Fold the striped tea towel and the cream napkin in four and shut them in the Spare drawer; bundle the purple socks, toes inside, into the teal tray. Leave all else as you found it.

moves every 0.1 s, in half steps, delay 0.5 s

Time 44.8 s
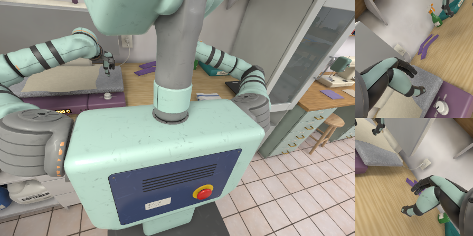C541 R488588435487598516441480578044t513511605i518567605m503568606e579567399 L427588416501598520495520402036t513485605i518436605m504437605e373566334

B496563499
B497560499
B497555499
B497550500
B497545500
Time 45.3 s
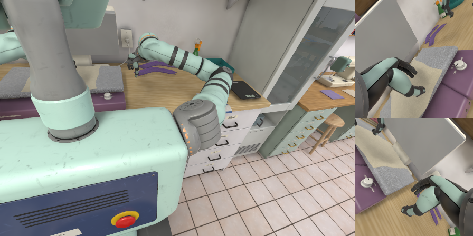C541 R452588422487598516441480578044t513511605i518567605m503568606e544567385 L391588403501598520494520402036t513485605i518436605m504437605e337566320

B498539499
B498533499
B498526500
B499519500
B500512500
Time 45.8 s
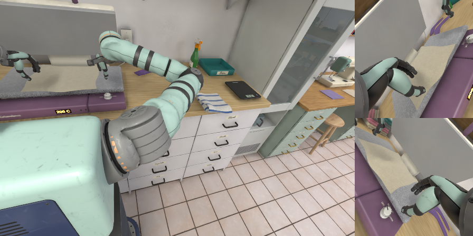C541 R425588411488598516441480578044t513511605i518567605m503568606e516567374 L363588392501598520494520402036t513485605i518436605m504437605e310566310

hold
hold
hold
hold
hold
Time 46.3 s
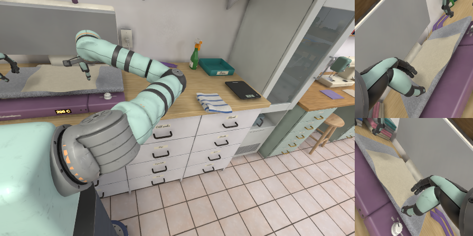C541 R413588406488598516441480578044t513511605i518567605m503568606e505567370 L351588388501598520494520402036t513485605i518436605m504437605e298566306

hold
hold
hold
hold
R490514528505510503500t500505500i500495500m500494500 L493512530506488500500t500498500i500501500
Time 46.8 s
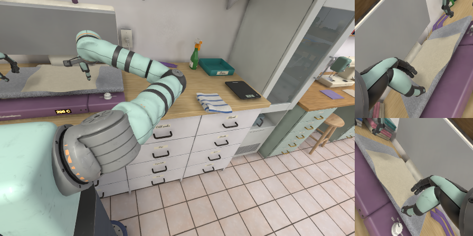C541 R413588407487598516441480578044t513511605i518567605m503568606e504567370 L352588388501598520494520402036t513485605i518436605m504437605e297566306

R477530558510522505500 L484530560511478501500t500492499i500505500m500502500
R471538568512526505500i500495500 L480538574513474500500t500498500i500501500m500501500
R472538570513526506500t500504499m500498499 L480538574513472502500t500492498i500505499m500503499
R471536568513526506500t500511498i500492499m500496499 L479536572513472502500t500503500i500499500m500501500
R475536560514524506500t500501500i500498500m500499500 L483536564516472503500
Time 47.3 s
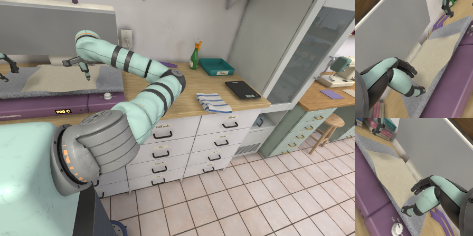C541 R412589409487598518444478580043t513512605i518567605m503567606e503568370 L351589391500598522497522402035t513485605i518436605m504437605e298567307

R488540533516520505500i500501500 L491540537518478505500
R499544509516516505500 L496544508518484505500
R501538497512510505500 L501536496511492503500
R500528494507504502500 L502528493507498502500
R503514491507500502500 L503514489507498502500
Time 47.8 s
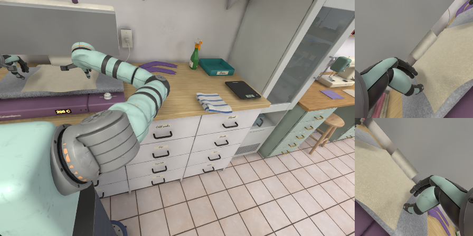C541 R404600429488595530465467588025t513521604i518558605m503560605e489578373 L345600411493595531521532408029t513481604i518439605m504439605e307576317

R505502484509500503500 L505502484509500503500
R506500479511500503500 L507500477512500505500t499501500
R507498477514500504500t499497500e515510493 L509498474514500504500e491510484
R508498479514500504500t499496501 L507498475511500503500t499503501
R507494481511500503500t499495501 L506496479511500503500t500504501
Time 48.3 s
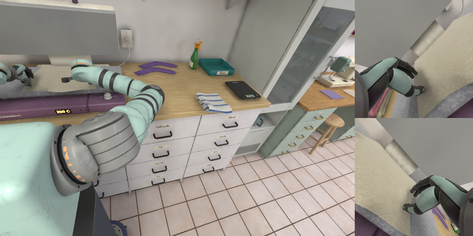C541 R404608429487591540473458587030t513519604i518562605m503561605e488586371 L345608412487591540527542413031t513482604i518438605m504439605e309585316

R504486486516500505500 L504484486516500505500t500504501
R503474491523500507500t499496500 L503474489523500507500t500504501
R509474470528500508500t500499500 L509474470528500508500t500501500
R518484444528500508500t500501500 L518484444528500508500t500499500
R522500432528500508500e527536474 L522500430528500510500e491538465
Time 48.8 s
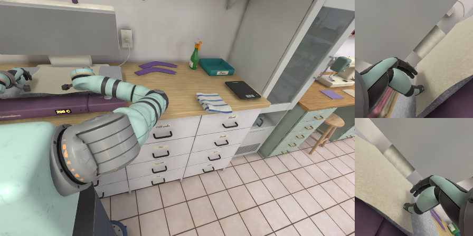C541 R406608424484585550475447581030t513519604i518562605m503561605e492589369 L346608406485585550525553419030t513481604i518438605m504439605e306588311

R520516433528500508500e524540471 L520516433528500510500e495540464
R513536456526502509500e514542472 L513536456526500509500e502542468
R505550482523502507500 L505550482523498507500e510538478
R497542503520500504500 L499542504521500506500
R495524518516500503500 L495522518516500503500
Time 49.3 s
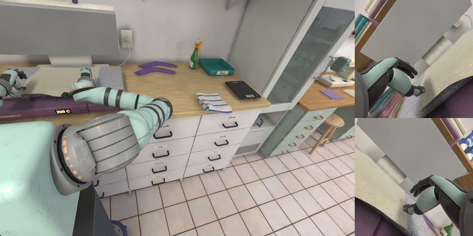C541 R409604415478569569480428566033t512516605i518562605m503561605e498596365 L349604396479569569520572434032t513484605i518438605m504439605e304595304

R493506525509500503500 L493504523509500503500
R493494523505500503500 L493494523
R496492514 L496494514503500501500
hold
hold
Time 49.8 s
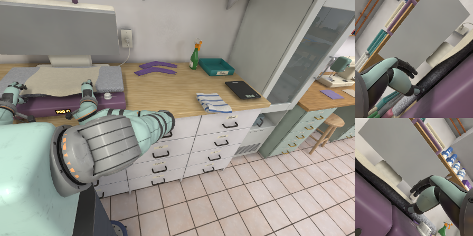C541 R410613412475552582485415550032t512517605i518562605m503561605e499604360 L350613393475552582516585450032t513483605i518438605m504439605e306603300

L499496498
Rt500504500i500497500m500497500 Lt500496500i500502500m500502500
R501492497t500506500i500495500m500495500 L501492497t500494500i500505500m500505500
R501488496t500506500i500495500m500495500 L503488495
R501488496t500506500i500495500m500495500 L501486496t500494499i500505500m500505500
R501486497t500505500i500495500m500495500 L499486498t500494499i500505500m500505500
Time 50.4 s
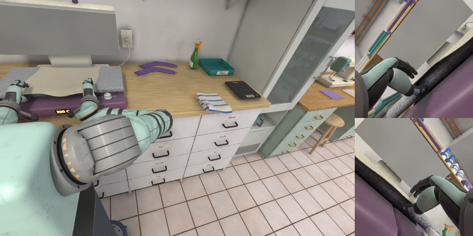C541 R408613415474550583486413548032t512517605i518562605m503561605e497604360 L349613397474550583515587452032t513483605i518438605m504439605e307603301

R501486497t500505500i500495500m500495500 L502486499m500505500
R501488497t500506500i500495500m500495500 L502486499t500496500i500505500m500505500
Rt500506500i500495500m500494500 Lt500496500i500505500m500505500
R499496498t500506500i500495500m500494500 Lt500495500i500505500m500505500
R499496498t500506500i500494500m500494500 L497498499t500494500i500505500m500505500
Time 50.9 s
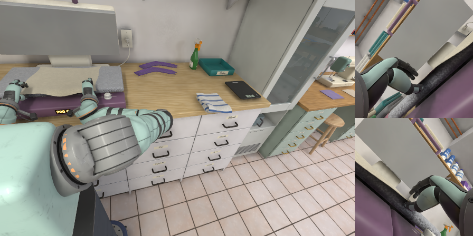C541 R409610415474550583486413548018t513524605i518555605m503554605e498603361 L349611396474550583515587452020t513477605i518444605m504445605e307602301

Rt500506500i500494500m500494500 Lt500493500i500505500m500505500
Rt500506500i500494500m500494500 Lt500492499i500505500m500505500
R501494497t500507499i500493499m500494499 L498494501497500499500t500491499i500506500m500505500
R501482497492500496500i500492498m501494499 L497482499491500497500t500490499i500506499m500505500
R501466496484500495500t502520493i498487495m501492496e503474516 L499466498486500496500t500495499i500506499m500505500e490474509
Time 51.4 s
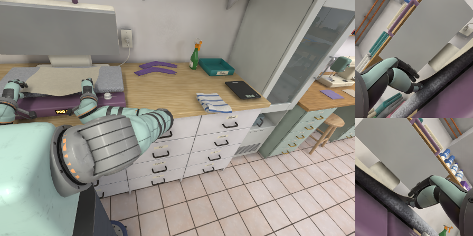C541 R409609415474550583486413548002t513532605i518548606m503546606e498603361 L349609396474550583515587452010t512475605i518451605m504453605e306602301

R501450491479500492500t505534485i497479490m502487493e502464518 L500450494479500494500t501489497i500506498m500503499e488464514
R505436488474500491500t507544475i496473484m502484490e500462519 L503438489474500491500t503474489i498515493m500508495e490462516
R505428484470500491500e494460521 L505430484470500491500t505462480i497522488m501512492e494460521
R506426479468500491500t508541476e486460523 L507424481468500491500t506459476i496524485m502514491e498456526
R507422477467500490500e481458525 L507420477467500490500e502452531
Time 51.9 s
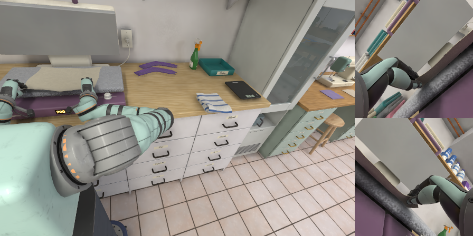C541 R409606415475556579484417553000t511533606i518543606m503541607e498600362 L349606396475556579517583447000t512470606i518457606m504458606e305599302

R508416472467500490500i496475485e473452526 L509416470465500490500m502513492e505448534
R511412461467500490500e469448527 L512412460465500490500e510444537
R514412451467500490500e466438526 L514412453468500491500e510434537
R515416443467500490500e474422523 L518414444468500491500e507416529
R516420438469500489500e485396518 L518418439468500491500t505463478
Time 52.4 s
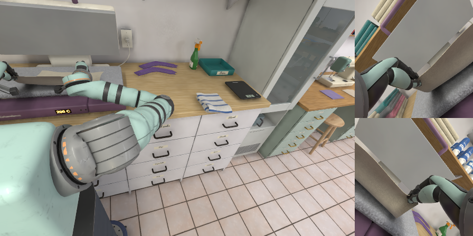C541 R410588410481577561477436574000t511537605i518542605m503541606e496589368 L350588392482577561523564426000t513467605i518459605m503460605e303588308

R516430445474500491500e501396508 L516432445472500492500
R514448458479500494500e506414500 L511448456479498494500
R507470477486502496500e504452499 L507470477488498495500
R504490492e500486500
L500496500
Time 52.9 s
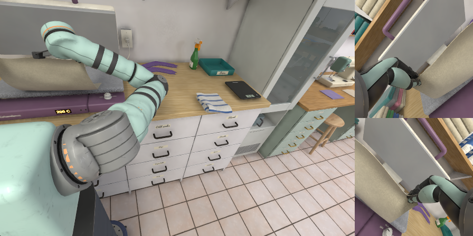C541 R414566396489593536472463588000t511538605i518542606m503541606e490569374 L355566378489593536527537411000t513466605i518458606m503459606e304567315

hold
hold
L501498496
R501496496
B500496500
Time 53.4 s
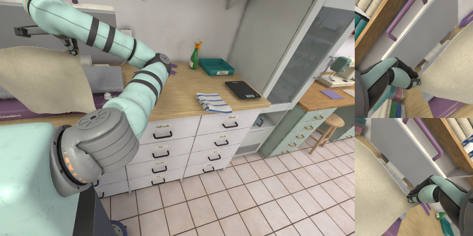C541 R416559390492596527471472592000t511538605i519542606m503541606e491557374 L356559372492596526528528408000t513465604i518457606m503459606e304555314

B501488500
B502479500
B502471500
B503463500
B503455500
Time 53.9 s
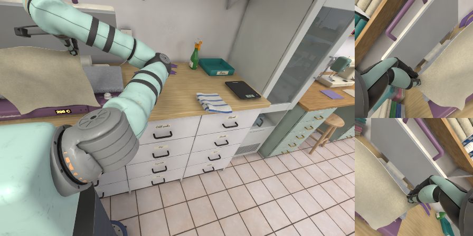C541 R416559390493596527471472592000t511538605i519542606m503541606e491556374 L356559372492596526529528408000t513465604i518457606m503459606e304555314

B503449500
B504444500
B505439500
B505436501
B505433501
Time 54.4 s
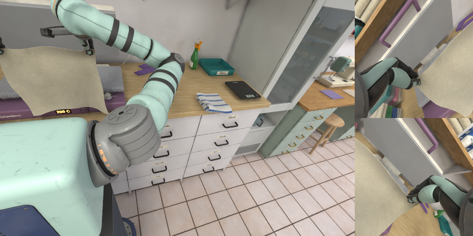C541 R433559397492596527471472592000t511538605i519542606m503541606e508557381 L373559379492596526529528408000t513465604i518457606m503459606e321555321

B505431500
B505431500
B505431500
B505433500
B505436500
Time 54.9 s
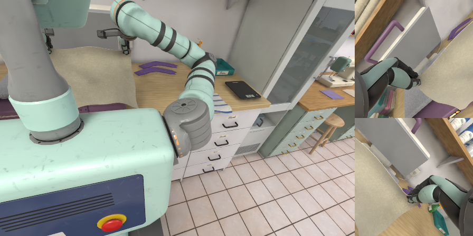C541 R464559410493596526471473592000t511538605i519542606m503541606e539557393 L404559391492596526529527408000t513465604i518457606m503459606e352555333

B505440500
B504445500
B503451500
B503457500
B503465500
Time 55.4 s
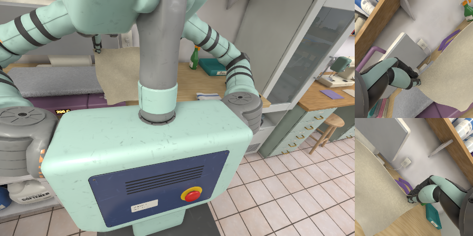C541 R499559423492596526471472592000t511538605i519542606m503541607e573556407 L440559405492596526529528408000t513465604i518457606m503459606e387555347

B502473500
B501481500
B501489500
hold
hold
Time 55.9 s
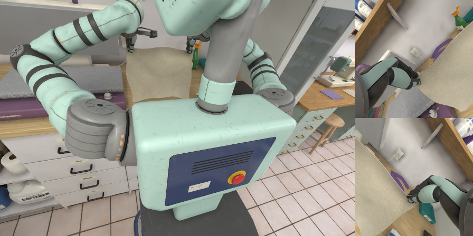C541 R524559433492596526471472592000t511538605i519542606m503541607e597556417 L464559415492596526529528408000t513465604i518457606m503459606e411555356

hold
hold
hold
hold
hold
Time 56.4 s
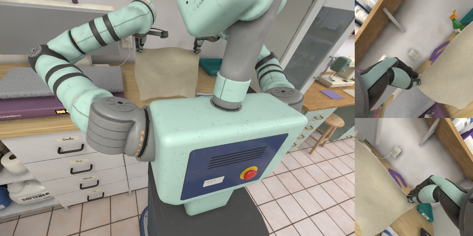C541 R528559435492596526471472592000t511538605i519542606m503541607e602556419 L468559417492596526529528408000t513465604i518457606m503459606e416555358

hold
hold
hold
R497520509498500501500 L497520509498500501500
R493542525496500499500 L493544525496500499500
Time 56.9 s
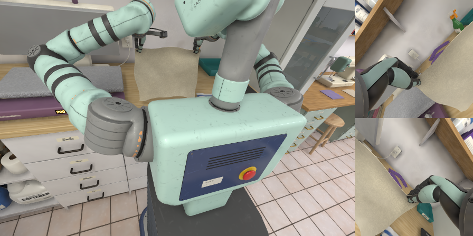C541 R528559435492596526471472592000t511538605i519542606m503541607e602557419 L468559417492596526529528408000t513465604i518457606m503459606e416555358

R489558544493500498500 L489558545493500498500
R483562558493502498500e473588500 L484562560493500498500e520582517
R481560565493502498500 L481560565495500497500
R480554567493500498500 L480554567495500497500
R480550567496500499500 L480550567493500498500t505465478
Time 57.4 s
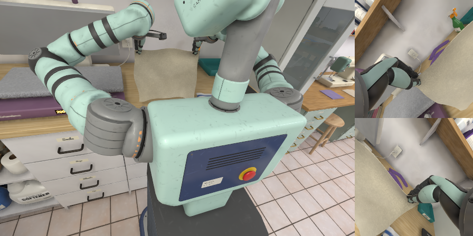C541 R527564437493597525471474592000t511538605i519542606m503541607e602562419 L467564419492597525529526408000t513465604i518457606m503459606e416560359

R480548569496500499500 L480548567494500500500
R480548569496500499500 L480548569496500499500
R481548571496500499500 L481548571495500497500
R481548571496500499500 L481548571495500497500
R478548570495500497500 L478546570497500499500
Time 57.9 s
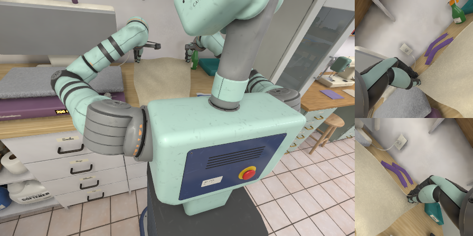C541 R521581455495598517471482594000t511538605i519542606m503541607e594580418 L462580437495598517529518406000t513465604i518457606m503459606e422577364

R480546569495500497500 L478546570497500499500
R482546562 L480548563497500499500
R490556535503500503500 L490554535503500501500
R501560502509500503500 L500560500511500503500
R512556465516500505500 L510556465516500503500
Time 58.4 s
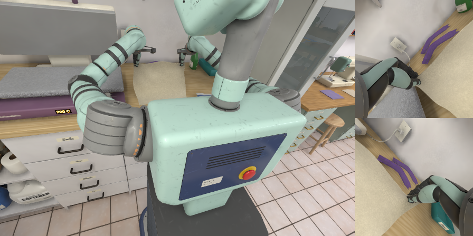C541 R515595475497599510471489595000t511539605i519543606m503541607e585583418 L456595457497599510529511405000t513465604i518457606m503458606e430581369

R518548439521500506500 L516548440518500505500
R520542433521500506500 L520542433521500506500
R519540435519500507500 L521540434521500506500
R518534439519500507500 L518534439521500506500
R518528444519500507500 L516528445518500505500
